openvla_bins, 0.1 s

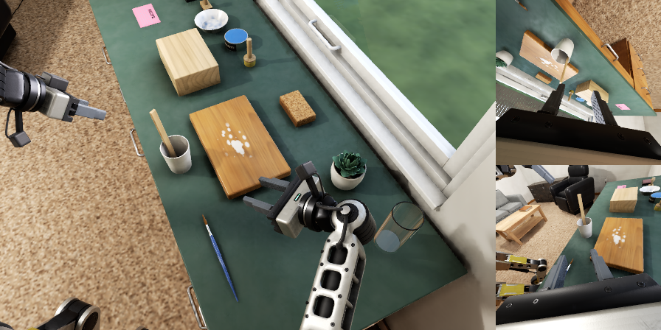R 20 54 724, -72 -19 67, 58 -69 43, 44. L -331 -117 764, 44 8 89, -80 -41 43, 50. Camera 829, -3 -54 -84

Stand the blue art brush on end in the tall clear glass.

128 128 128 128 128 128 102 128 128 127 128 128 128 116
